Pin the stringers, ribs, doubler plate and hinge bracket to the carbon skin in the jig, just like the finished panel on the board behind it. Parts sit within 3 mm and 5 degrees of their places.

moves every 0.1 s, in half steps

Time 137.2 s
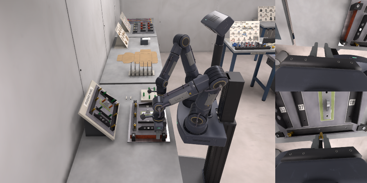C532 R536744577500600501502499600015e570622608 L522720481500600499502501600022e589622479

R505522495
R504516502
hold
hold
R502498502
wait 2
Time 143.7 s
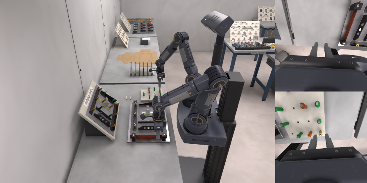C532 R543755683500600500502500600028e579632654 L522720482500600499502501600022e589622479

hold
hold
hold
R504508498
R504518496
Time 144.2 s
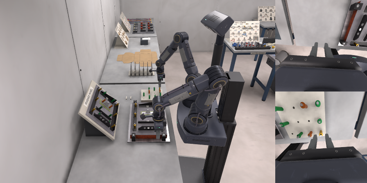C532 R544756682500600500502500600028e579632654 L522720482500600499502501600022e589622479

R504526496
R502526498
R502522500
R502516500
R502510500
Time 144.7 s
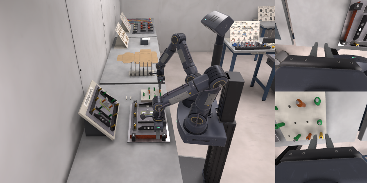C532 R544762682500600500502500600028e575635657 L522720482500600499502501600022e589622479

hold
hold
R502498498500500500472
hold
hold
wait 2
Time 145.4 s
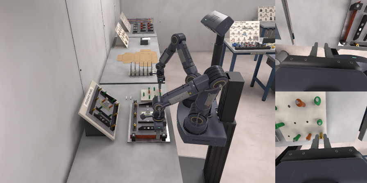C532 R544762682500600499502500600015e575636657 L522720482500600499502501600022e589622479

hold
R502496500
R502486500
R502476500
R502466498
R502456498
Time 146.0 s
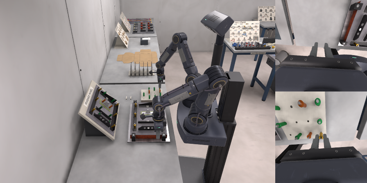C532 R544758682500600500502500600015e577634655 L522720482500600499502501600022e589622479

R502442498
R502438498
R502450500
R502468500
hold
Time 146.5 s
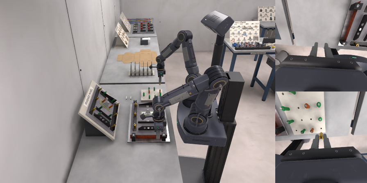C532 R544746682500600500502500600015e585628650 L522720482500600499502501600022e589622479

R502496500
hold
hold
R500498484
R498496466
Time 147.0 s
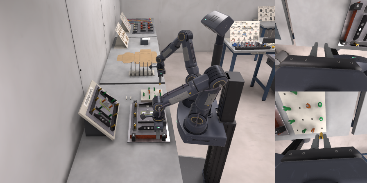C532 R544745680500600499502501600015e586628649 L522720482500600499502501600022e589622479

R495492437
R494492413
R492492398
R490494396
R488496394
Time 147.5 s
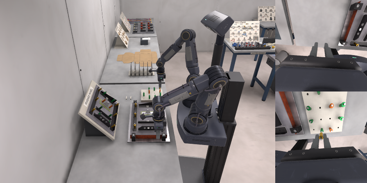C532 R542743659500600500502500600015e590624643 L522720482500600499502501600022e589622479

R488496394
R488492398
R488490396
R490494394
R490498394
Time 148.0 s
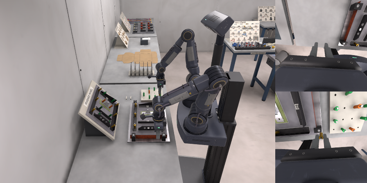C532 R538742628500600500502500600015e588623639 L522720482500600499502501600022e589622479

R492498398
R494500411
R496506429
R497512453
R499520476
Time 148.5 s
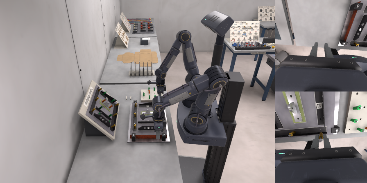C532 R536744609500600500502500600015e579623632 L522720481500600499502501600022e589622479

R501522492
R502516500
hold
hold
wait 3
R502498502
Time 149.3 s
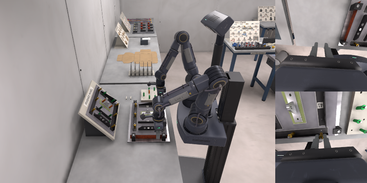C532 R536747608500600500502500600015e575623631 L522720481500600499502501600022e589622479

hold
R502500502
hold
hold
R502508498
R502518498
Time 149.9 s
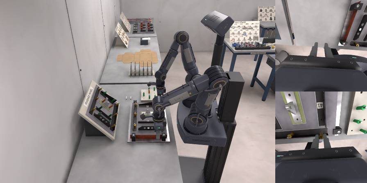C532 R536748609500600500502500600015e574624631 L522720482500600499502501600022e589622479

R502520498
R500518500
R502520502
R502522502
R504524500502500500500
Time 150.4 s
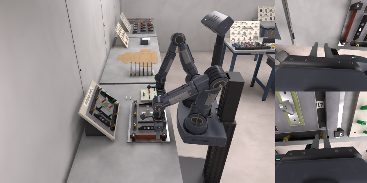C532 R536753608500600499502501600015e568626629 L522720481500600499502501600022e589622479

R504522500
R504518502
hold
R502504502
R502498500
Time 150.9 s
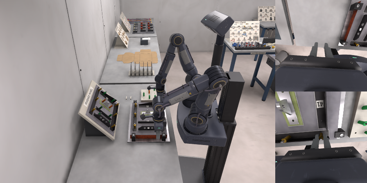C532 R536755609500600500502500600015e566626628 L522720481500600499502501600022e589622479

hold
hold
R502498500500500500515
R502498500500500500509
hold
hold
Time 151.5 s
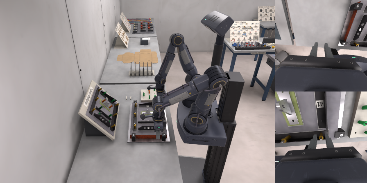C532 R536755608500600500502500600028e566626628 L522720481500600499502501600022e589622479

hold
hold
R502496502
R502482502
R502466504
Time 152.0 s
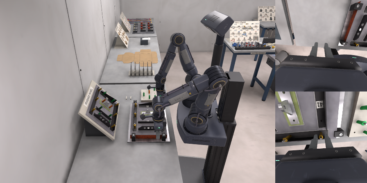C532 R536752609500600500502500600024e568626628 L522720481500600499502501600022e589622479

R501458508500494500500
R498460514500486500504
R491478529500468500500
R481496546500448500500
R473506559500434500500
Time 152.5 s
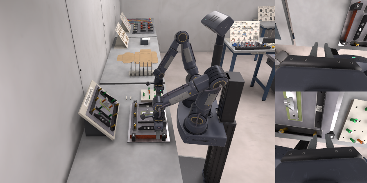C532 R533746616500600500473500596028e576624635 L522720481500600500502500600022e589622479

R472506565500428500500
R472504567500424500500
R474504567500424500500
R472506569500424500500
R472508569500424500500
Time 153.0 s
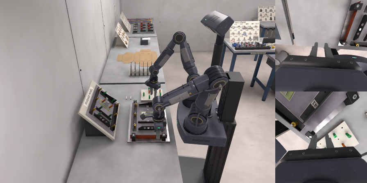C532 R524748634501600500418501557028e574629644 L522720482500600500502500600022e589622479

R470508569502424502500
R472506565502426502500
R477510556500438500500
R483516544500452500500
R491524525500470500500
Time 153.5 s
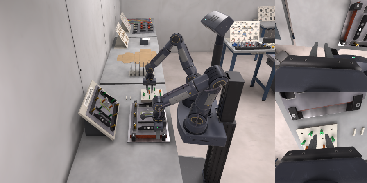C532 R517752648501600500400501505028e571635653 L522720482500600499502501600022e589622479

R497526510
R500518502502496502500
hold
R502498498500500500500
hold
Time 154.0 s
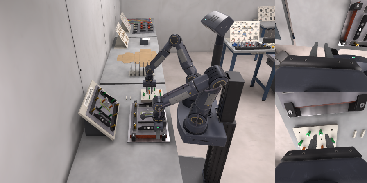C532 R517755649500600500400500502028e569637655 L522720482500600499502501600022e589622479

hold
R502508498
R502516496
R502522496
R502524498
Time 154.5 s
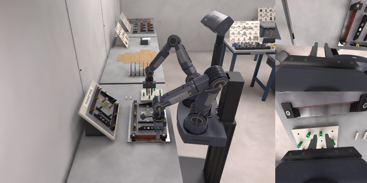C532 R517758648500600500400500502028e567638655 L522720482500600499502501600022e589622479

R502524500
R502518500
hold
hold
R500498500
R500500500500500500472
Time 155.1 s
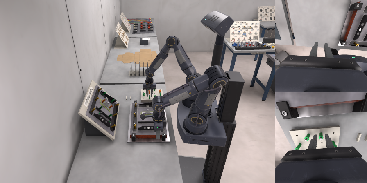C532 R517762648500600500400500502028e564640656 L522720482500600499502501600022e589622479

hold
R502498500
hold
hold
hold
